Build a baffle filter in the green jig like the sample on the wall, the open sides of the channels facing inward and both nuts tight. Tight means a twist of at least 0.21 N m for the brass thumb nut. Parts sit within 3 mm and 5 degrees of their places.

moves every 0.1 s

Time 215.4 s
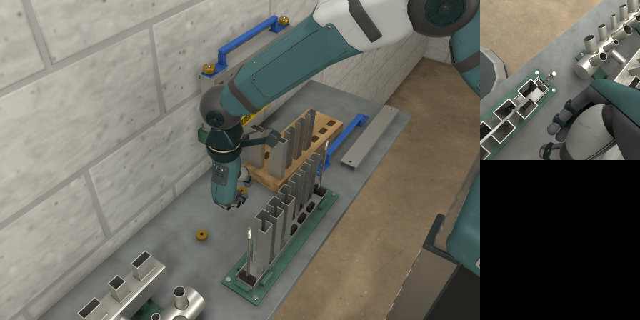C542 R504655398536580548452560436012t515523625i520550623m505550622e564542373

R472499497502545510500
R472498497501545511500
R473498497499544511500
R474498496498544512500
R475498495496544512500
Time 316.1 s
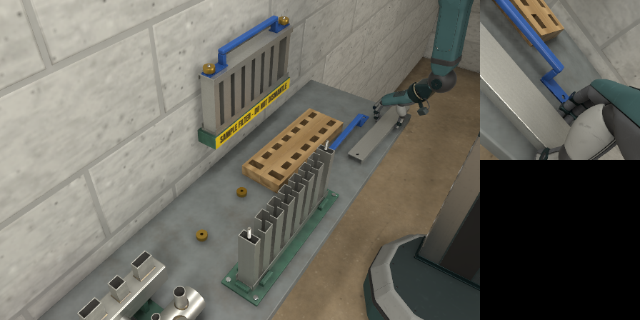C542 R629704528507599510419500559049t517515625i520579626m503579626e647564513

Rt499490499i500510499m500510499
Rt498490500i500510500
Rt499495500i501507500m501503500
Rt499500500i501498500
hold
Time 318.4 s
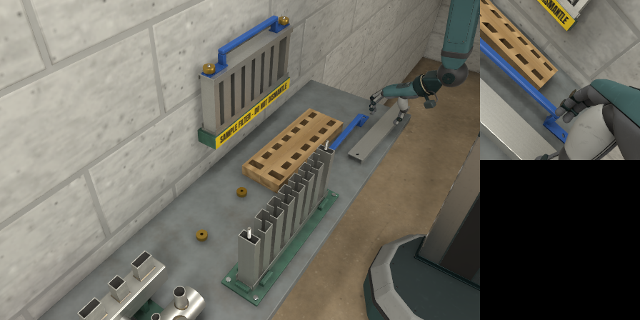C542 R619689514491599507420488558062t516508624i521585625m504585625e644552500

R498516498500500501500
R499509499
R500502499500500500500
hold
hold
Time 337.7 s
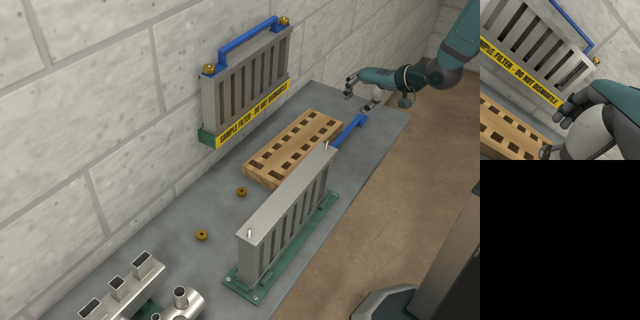C542 R582649477476594524434466567036t515521625i521572625m504572625e636526429

B441498533
B437498534
R500500500 B437498534
B442499531
B450499527
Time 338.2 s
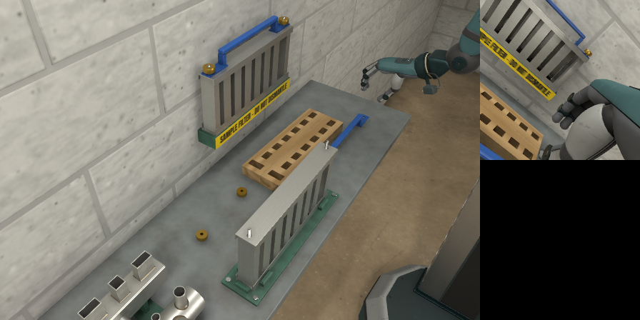C542 R596649489473594521427466559036t515521625i521572625m504572625e654526447

B460499522
B473500516
R500500500 B488500506
hold
hold
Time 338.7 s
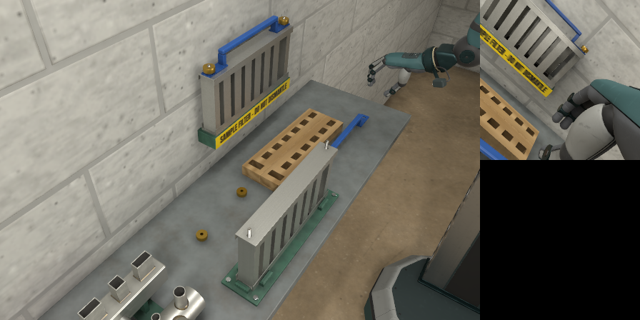C542 R601649494472594520424466555036t515521625i521572625m504572625e661526455

hold
hold
hold
hold
R496510502
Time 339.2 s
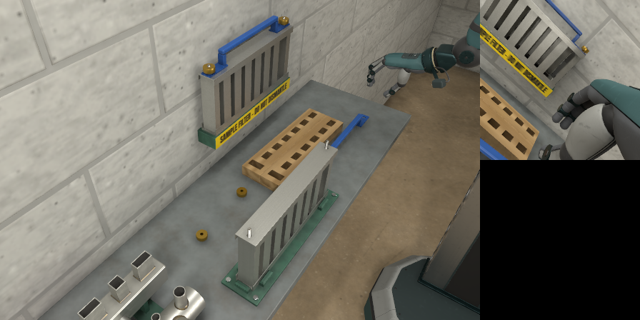C542 R601649494472594520424466555036t515521625i521572625m504572625e661526455

R492521506
R487534510
R483542512
R482547513
R482548513
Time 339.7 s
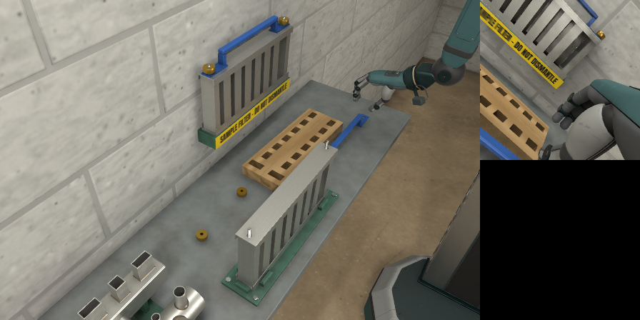C542 R595665498472594520424466555036t515521625i521572625m504572625e646541466

R484545512
R488540509
R494533505
R498525502
R500514500
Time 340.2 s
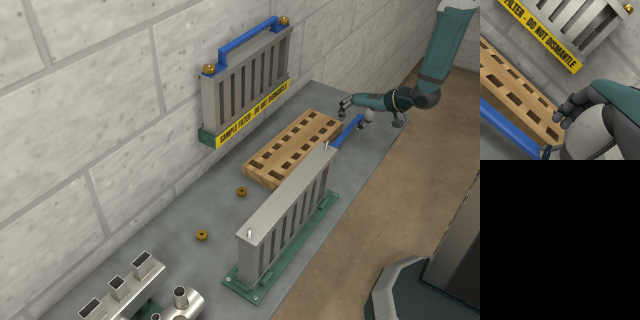C542 R589687503472594520424466555036t515521625i521572625m504572625e635559474

hold
hold
hold
R500509500
R500519500
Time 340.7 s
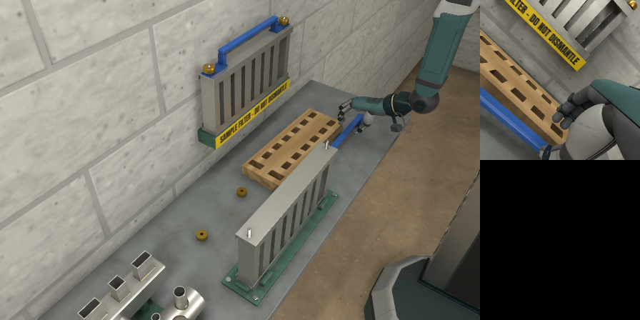C542 R589690503472594520424466555036t515521625i521572625m504572625e634562475

R500524500
R500522500
R500514500
hold
hold
hold
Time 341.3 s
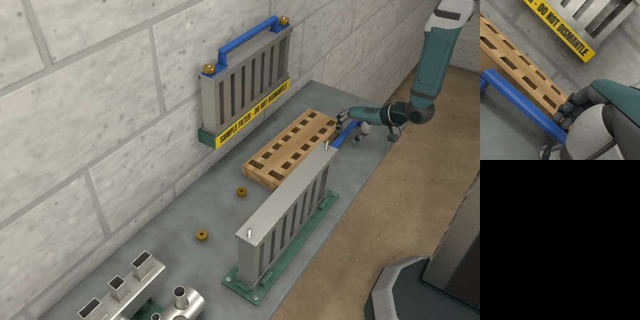C542 R589698503472594520424466555036t515521625i521572625m504572625e631570477

Rt500513500i500488500m500489501
hold
Rt500513500i500487500m500488500
Rt500503499i500497499m500498499
Rt501510496i500493497m500498498
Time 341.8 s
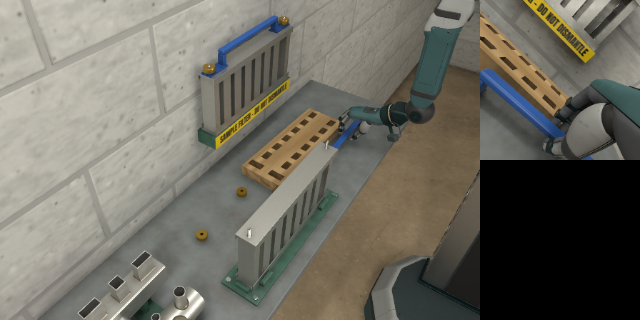C542 R589698503472594520424466555016t515531625i521561626m504562626e631570477

Rt502518493i499489495m500496497
Rt502521492i499487495m500494497
Ri499487495
hold
Rt502519493
hold
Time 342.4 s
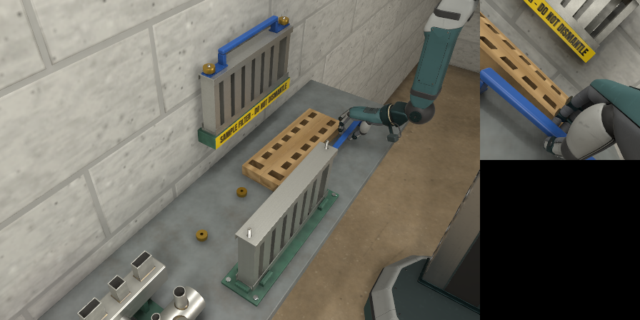C542 R589698503472594520424466555013t515533624i521561625m504562625e631570477

hold
R500491500
R500481500
R502470499
R504463497
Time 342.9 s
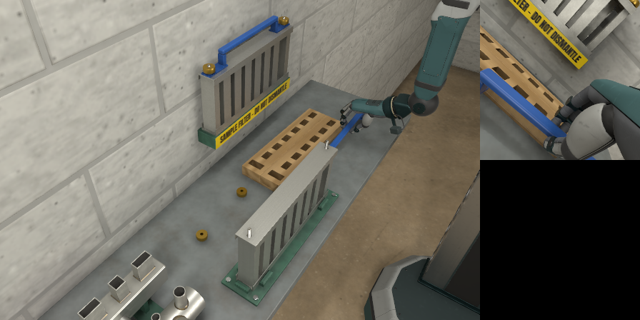C542 R589689503472594520424466555013t515533624i521561625m504562625e633563475

R506456496
R507451495
R507449494
R507448494
R508449495
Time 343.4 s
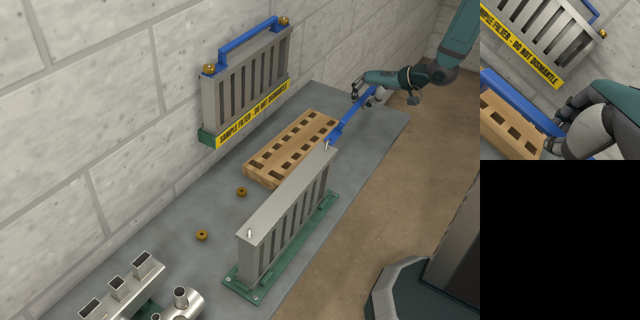C542 R592666500472594520424465555013t515533624i521561625m504562625e646540466

R508450495
R507452495
R506455495
R505463496
R504472497
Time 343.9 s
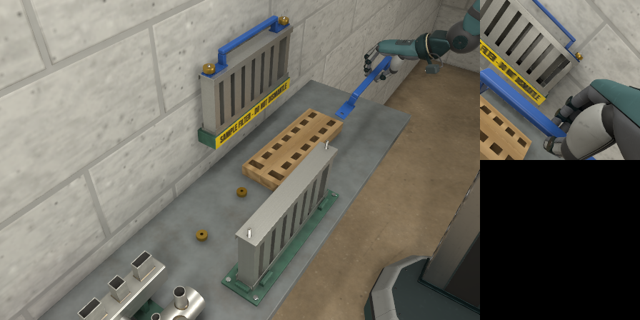C542 R596641497472594520424465555013t515533624i521561625m504562625e665523452

R502486499
R500495500
hold
hold
hold
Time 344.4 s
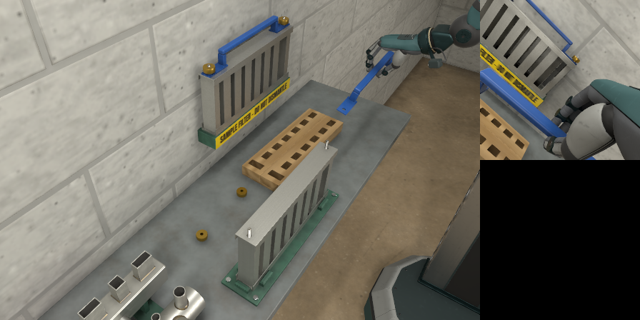C542 R596638497472594520424466555013t515533624i521561625m504562625e669521450

B505500500
B513500500
B523500500
B533500500
B542500500
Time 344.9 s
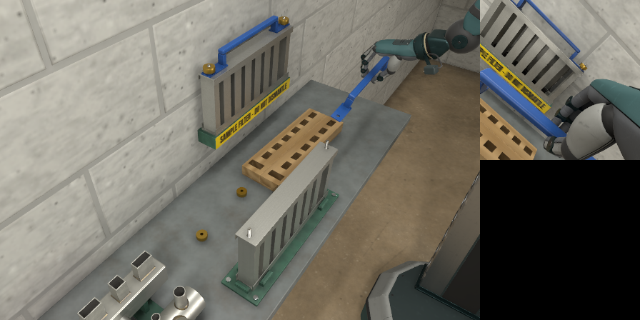C542 R590638488472594520424466555013t515533624i521561625m504562625e664521442

B550500500
B557500500
B563500500
B567500500
B570500500
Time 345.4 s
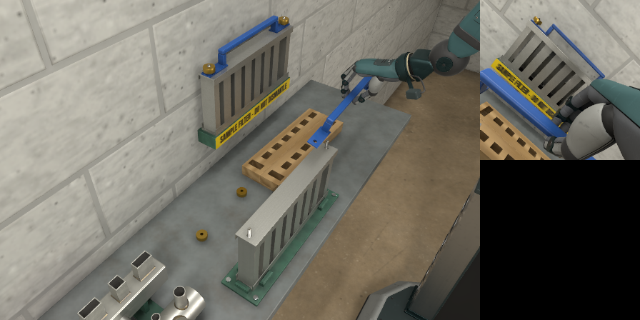C542 R574638465472594520424466555013t515533624i521561625m504562625e646521418

B572500501
B572500501
B571500501
B569500501
B565500501
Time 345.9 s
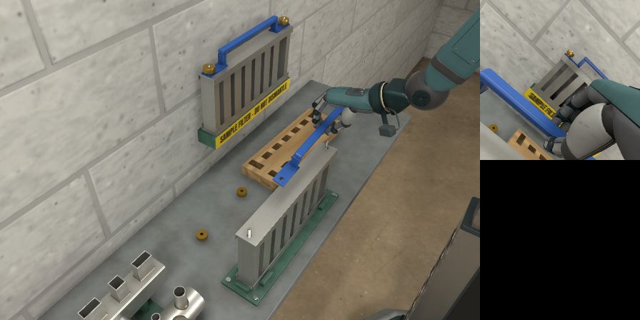C542 R550638432472594520424466555013t515533624i521561625m504562625e624521388

B559500501
B553500501
B545500501
B537500500
B527500500
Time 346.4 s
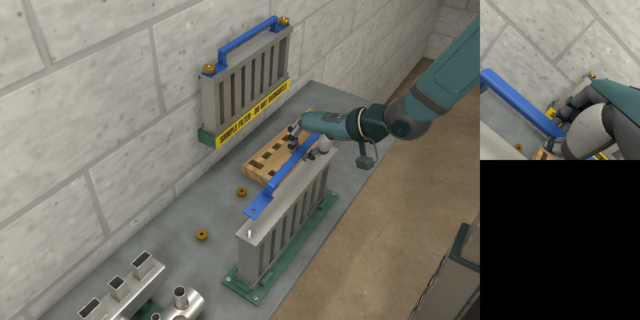C542 R536638412472594520424466554013t515533624i521561625m504562625e609521366

Ri499486495m500495499 B518500500
hold
hold
hold
hold
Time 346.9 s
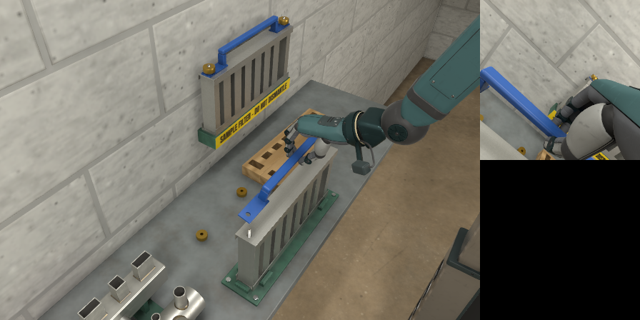C542 R534638410472594520424466555013t515533624i520561625m504562625e607521362

hold
hold
hold
R499506503496501495500
R498513504492501490500
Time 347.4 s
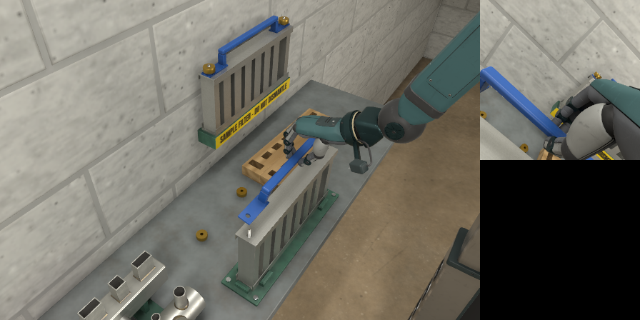C542 R534640410476596516422471556013t515533624i520561625m504562625e606521363

R498516505490501487500
R499514506490501487500
R500508504494501492500
hold
R500500500
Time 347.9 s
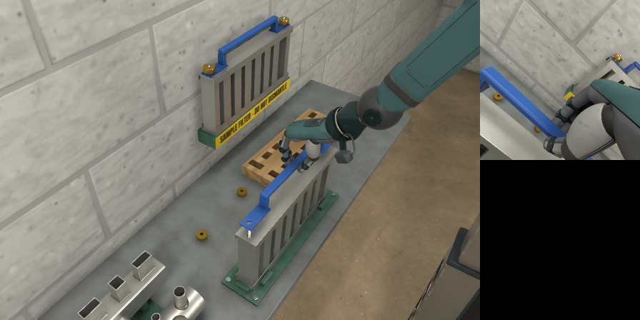C542 R534645411491599506420489559013t515533624i520561625m504562625e604523365

R500499500500500500500
hold
hold
hold
R500499500501499500500
R500499501502499501500
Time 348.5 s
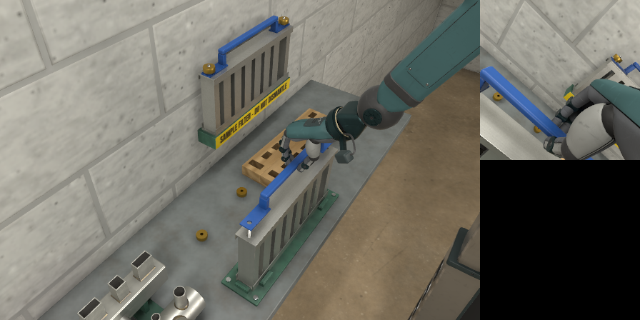C542 R534645411491599507420488559013t515533624i520561625m504562625e604523365

R500501501t501519493i500486495
R501504500
R500505500
R500505500
R500505500
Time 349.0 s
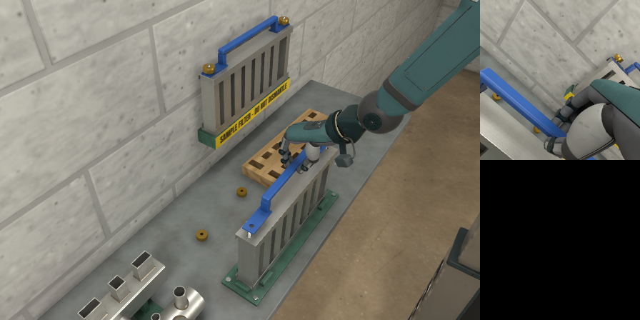C542 R534647412490599508420487558013t514533624i521561625m504562625e602524366

R501505500
R500505500
R500506499
R500508499
R500500500
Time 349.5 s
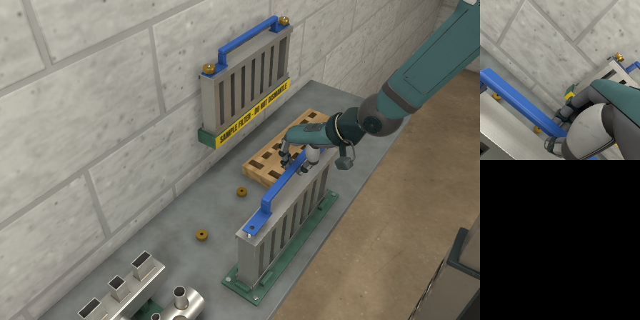C542 R534648412489599508420487558013t514534623i521561625m504562626e601524367

hold
hold
hold
hold
Rm501494497
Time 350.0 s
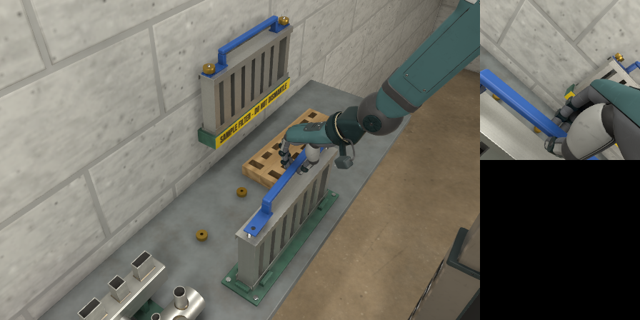C542 R534648412490599508420487559013t514534624i521561625m504562626e602524367

R500499500
R501497500
R500496500
R500495500
R500495500
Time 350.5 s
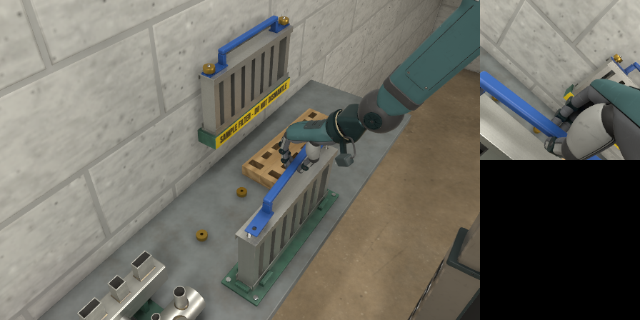C542 R534646412490599508420487559013t514534624i521561625m504562625e603524366

R500496500t503518494
R501497500499501500500
R501498500498502501500
R501499500498502501500
R500500500498502501500
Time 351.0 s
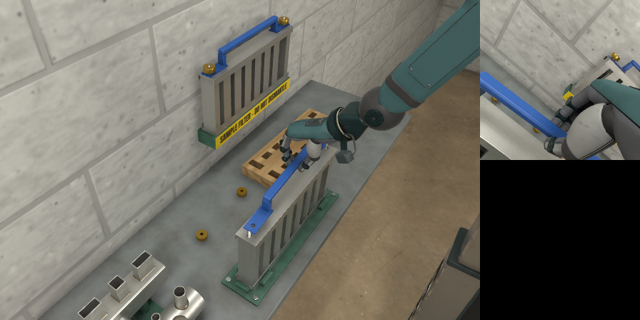C542 R534645412489599506421488561013t514533624i521560625m504562625e604523365

R500500500499502501500
hold
hold
R500502500
R500504500
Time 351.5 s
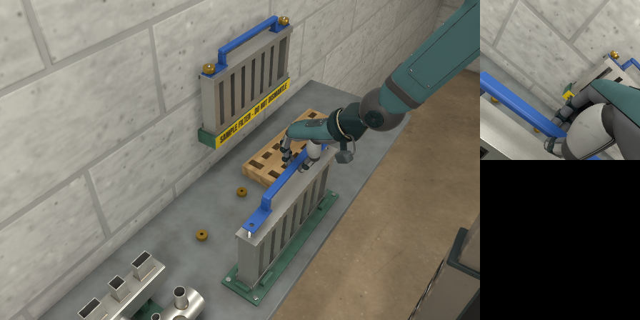C542 R534646412488599505422488562013t514533624i521560625m504562625e603523366

R500506500
R500506500t504519493
R501505500
R500505500
R500506499
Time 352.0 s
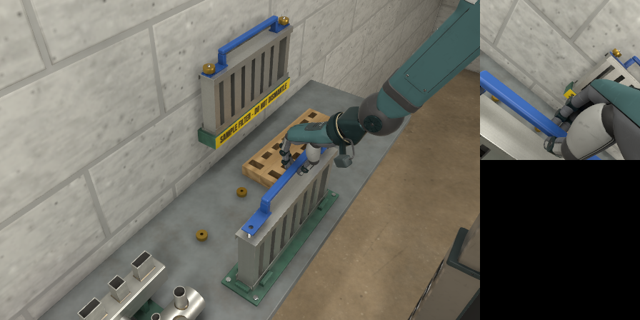C542 R534648412488599505422487562013t515534624i521560625m504562625e602524367

R500508499
R500500500
hold
hold
hold
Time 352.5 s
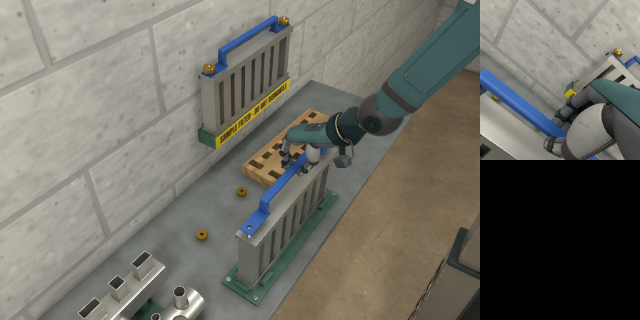C542 R534648412488599505422488562013t515534624i521561625m504562625e602524367

hold
hold
R500498500
R500497500
R500496499499500500500
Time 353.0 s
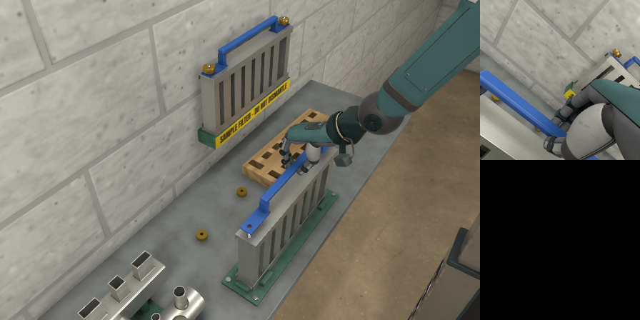C542 R534647412488599505422488562013t515534624i521561625m504562625e602524367

R500497499499500499500
R499498499499500499500
hold
R500500499
R500503500
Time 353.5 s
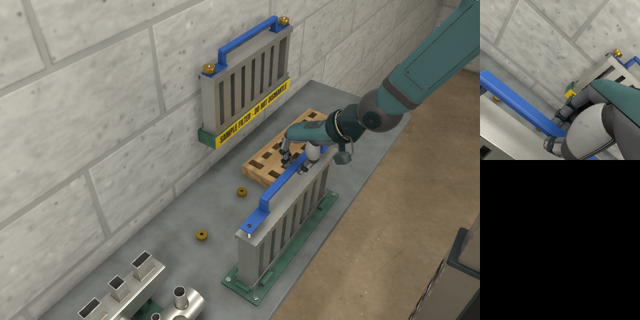C542 R534647411489599504422489562013t515534624i521561625m504562625e603524366

R500505500
R500506500
R500505500
R500505500
R500506500
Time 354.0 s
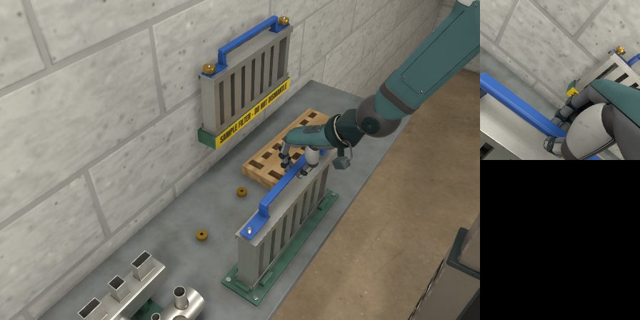C542 R534650411489599504422489562013t515534624i521561625m504562625e601525368

R500506500
R500506500
R500506500
R500500500
hold
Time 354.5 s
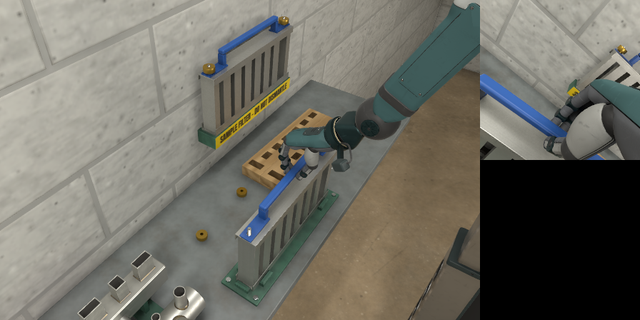C542 R534651411489599504422489562013t515534624i521561625m505562625e600526368

hold
hold
hold
hold
hold
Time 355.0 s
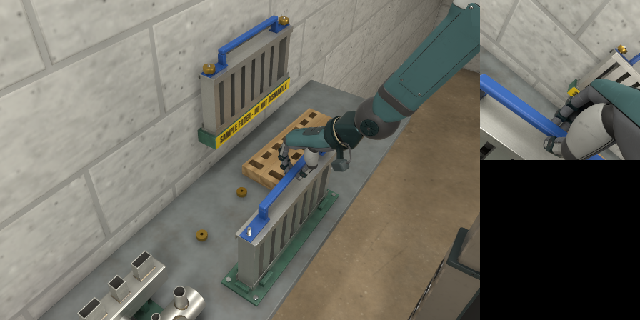C542 R534651411489599504422489562013t515534624i521561625m505562625e600526368

R500499500
R500498500500499500500
R499497500
hold
R500500500500500500500
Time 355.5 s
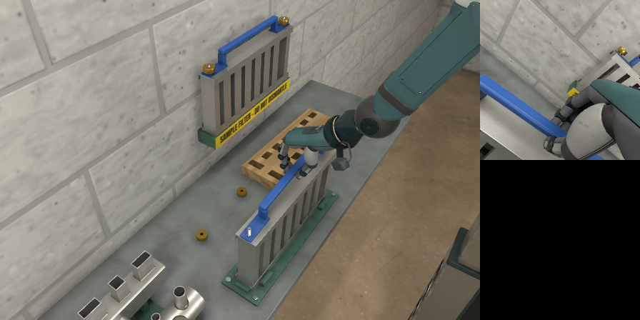C542 R534650411490599504422489561013t515534624i521561625m505562625e600525368

R501503500
R500504500
R500505500
R500505500
R500505500
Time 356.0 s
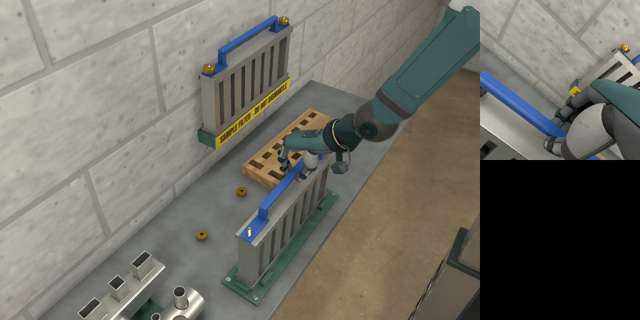C542 R534653411490599504422489562013t515534624i521561625m505562625e599526369

R500505500
R500505500
Rt504518494i499485495
R500502499
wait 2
R500500500
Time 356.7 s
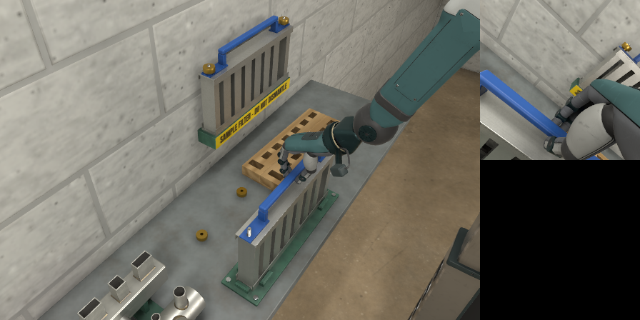C542 R534654411490599504422489562013t515533624i520561625m504562625e597527370

hold
hold
hold
R500500500
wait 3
Rt503517495i500487495m500495498
Rt502508498i500494498m500498499
Rt500499500i500501500m500501500
Rt500498500i499503500m500503500
Rt500496500i499504500m500504500
Rt500491500i500510500m500509500
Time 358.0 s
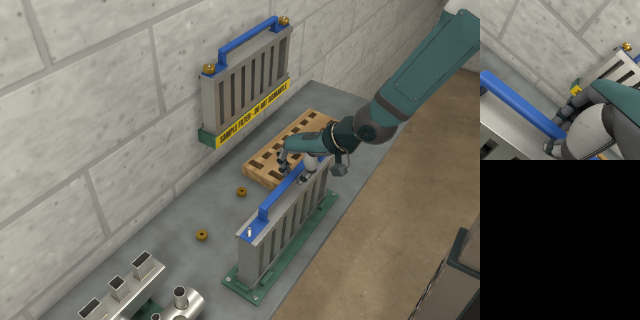C542 R534654411490599504422489562021t515530624i520565625m504566625e597527370

Ri501508500m500506500
Rm500504500
Rt501498500
hold
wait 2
R500492499
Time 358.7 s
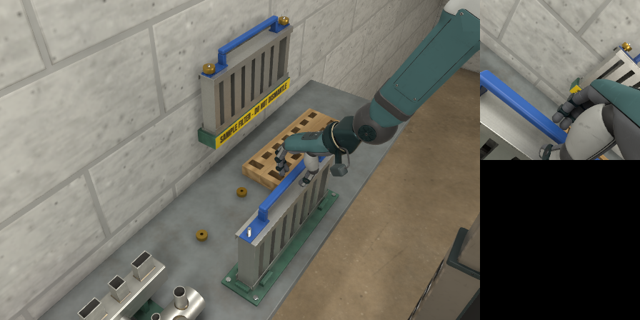C542 R534654411490599504422489562034t515523624i521571625m504571625e597527370

R500483499
R501478499
R501479500
R500487500
hold
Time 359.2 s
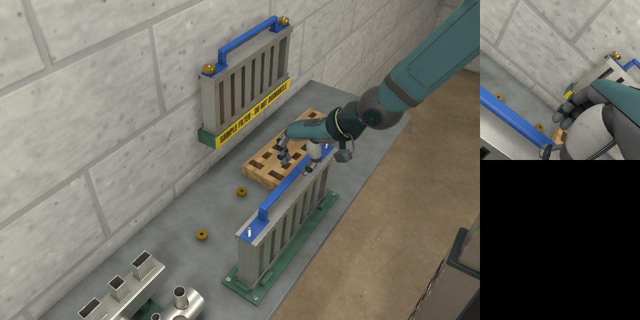C542 R534645411490599504422489562034t515523624i521571625m504571625e604523365

hold
hold
hold
Rt500496501i500505501m500496498
Rt499486502i498516502m500483487
Rt500474501i496527500m501474469
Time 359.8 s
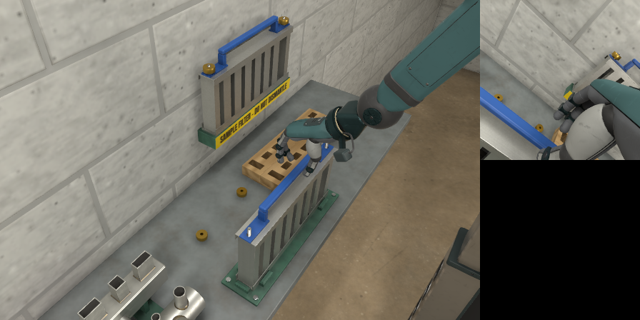C542 R534645411490599504422489562039t515518625i520578627m504564621e604523365

R500499500t500472498i495527497m502478460
Rt500479497m501491469
Rt500489497m501498481
hold
Rm500500496
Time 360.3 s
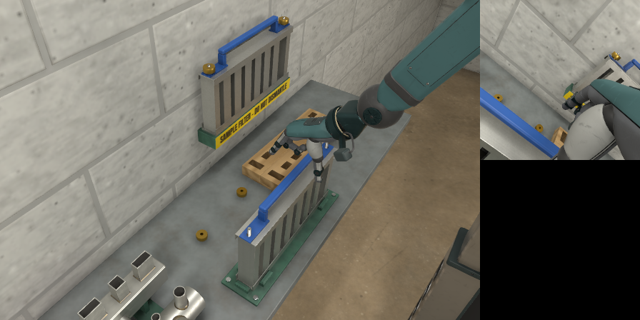C542 R534645411490599504422489562072t515488623i516605624m506543575e604523365

hold
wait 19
R491501496500497499500t500511502i499495502
R480502491500495498500t500518502i499489502
R468503485499492498500i500489501
R461503480499491498500t500511500i500488500
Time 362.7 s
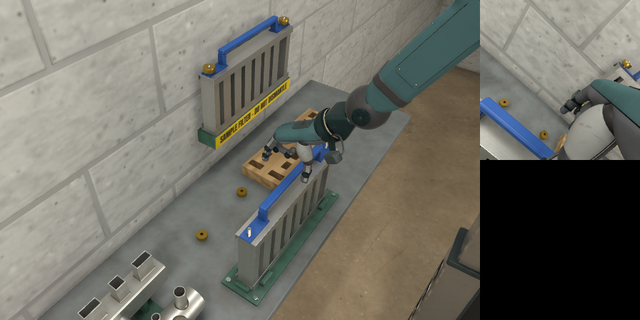C542 R528645409491600503419491558055t515501625i515596626m506544575e600524365

R456503474499489497500t500511500i500490500
R455504470499489497500t500506500i500489500
R454504467499489497500t500505500i500489500
R455505466499489498500t500503500i500496500
R456509467500490498500i500497500
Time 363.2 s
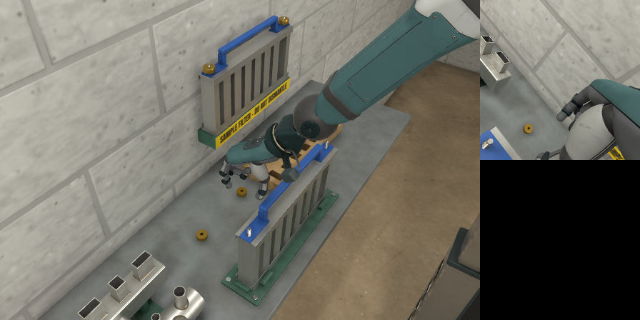C542 R504648393497600501408497539034t515513625i515579626m506544575e588530362

R457515469500491498500t500502500
R459524476500493498500t500499500
R462532484500495499500t501505499i501493499m500500499
R465538494500497500500t500501500i500498500
R468542501t500502500i500501500
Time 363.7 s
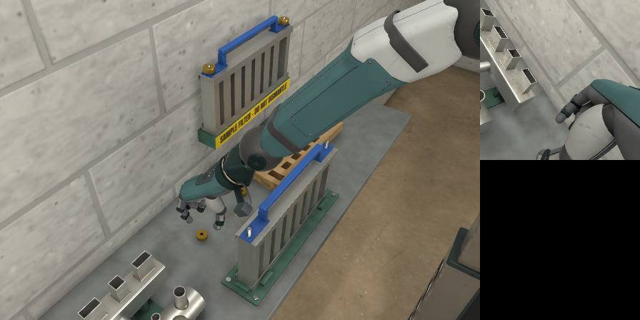C542 R484661383501600500404501528028t515516624i516575625m506544574e571545362

R470545505
R472545507
R473544507
R475540507
R480533506
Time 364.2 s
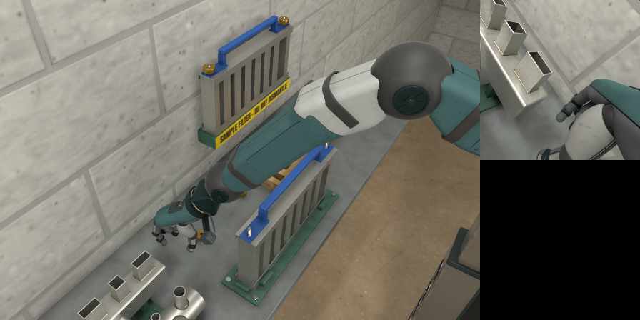C542 R469684386501600500404501528029t515516625i515577626m506544574e557569365

R485524505
R492513503
hold
R500500501
hold
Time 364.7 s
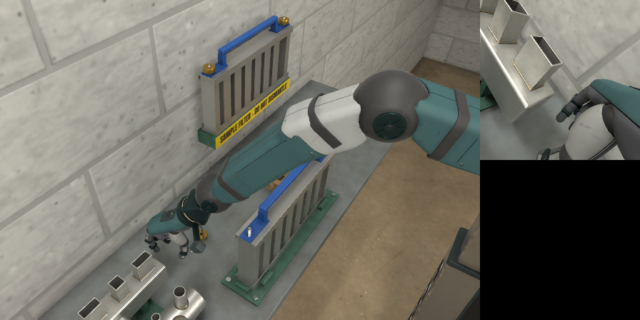C542 R465690388500600500404500528029t515516625i515577626m506544574e555577366

hold
hold
B496500500
B483500500
B467500500
B454500500
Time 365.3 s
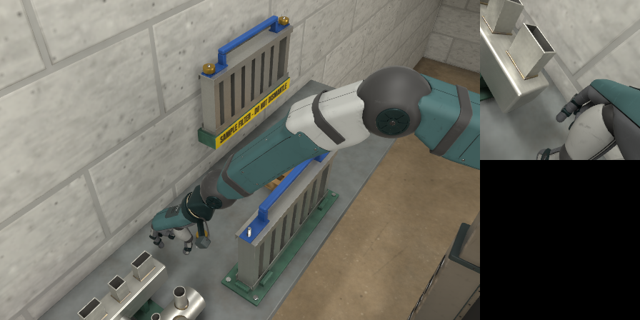C542 R468691393500600500404500528029t515516625i515577626m506544574e559577371

B450500500
B453500500
B463500500
B480500500
hold
